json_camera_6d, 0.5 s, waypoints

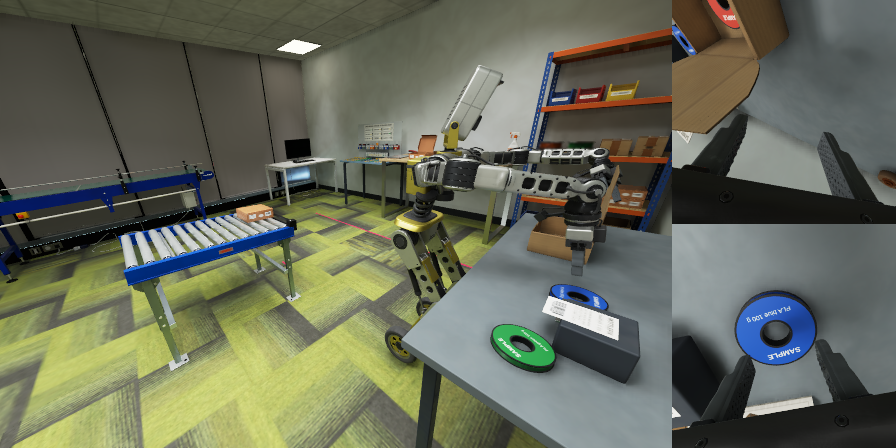R 658 113 650, 18 95 24, 72 -30 63, 60. L 1127 -118 979, -22 87 -43, 89 36 27, 70. Base. Camera 1282, -6 -93 -36
{"right": {"position": [0.658, 0.113, 0.650], "rotation": [-0.669, -0.059, 0.741, 0.721, -0.295, 0.627], "gripper": 0.060}, "left": {"position": [1.127, -0.118, 0.979], "rotation": [-0.395, 0.326, 0.859, 0.891, 0.362, 0.273], "gripper": 0.070}, "base": [0.000, 0.000, 0.000]}

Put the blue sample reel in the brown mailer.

{"right": {"position": [0.632, 0.153, 0.623], "rotation": [-0.668, -0.058, 0.742, 0.722, -0.293, 0.627], "gripper": 0.060}, "left": {"position": [1.127, -0.118, 0.978], "rotation": [-0.395, 0.326, 0.859, 0.891, 0.362, 0.273], "gripper": 0.070}, "base": [0.000, 0.000, 0.000]}
